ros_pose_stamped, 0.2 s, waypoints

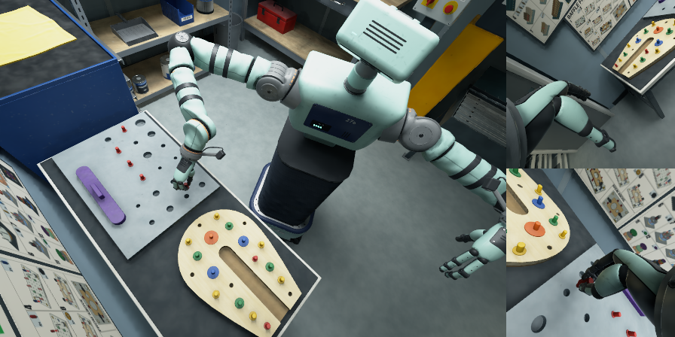R 457 -379 111, 0 0 -100, 97 -24 0, 4, tips 13 29 104, 18 46 105, 4 46 106. L 460 307 322, 0 0 -100, -91 42 0, 81, tips 13 10 103, 18 -89 104, 3 -90 105. Base. Camera 743 -134 794, -54 -8 -84, -35 93 13
right_pose: {position: {x: 0.4573, y: -0.3792, z: 0.1108}, orientation: {x: 0.787, y: 0.617, z: -0.002, w: 0.000}}
right_gripper: {position: 0.0041}
right_thumb: {thumb_x: 0.0127, thumb_y: 0.0293, thumb_z: 0.1043}
right_index: {index_x: 0.0182, index_y: 0.0458, index_z: 0.1050}
right_middle: {middle_x: 0.0039, middle_y: 0.0462, middle_z: 0.1055}
left_pose: {position: {x: 0.4596, y: 0.3066, z: 0.3224}, orientation: {x: 0.538, y: -0.843, z: 0.000, w: 0.001}}
left_gripper: {position: 0.0806}
left_thumb: {thumb_x: 0.0127, thumb_y: 0.0103, thumb_z: 0.1033}
left_index: {index_x: 0.0178, index_y: -0.0890, index_z: 0.1043}
left_middle: {middle_x: 0.0034, middle_y: -0.0895, middle_z: 0.1052}
base: {forward: 0.0000, left: 0.0000, turn_left: 0.000}

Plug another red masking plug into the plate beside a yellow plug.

right_pose: {position: {x: 0.4677, y: -0.3420, z: 0.1092}, orientation: {x: 0.772, y: 0.635, z: 0.001, w: -0.003}}
right_gripper: {position: 0.0000}
right_thumb: {thumb_x: 0.0129, thumb_y: 0.0369, thumb_z: 0.1022}
right_index: {index_x: 0.0177, index_y: 0.0418, index_z: 0.1038}
right_middle: {middle_x: 0.0041, middle_y: 0.0430, middle_z: 0.1041}
left_pose: {position: {x: 0.4586, y: 0.3052, z: 0.3227}, orientation: {x: 0.538, y: -0.843, z: 0.000, w: 0.001}}
base: {forward: 0.0000, left: -0.0001, turn_left: 0.000}
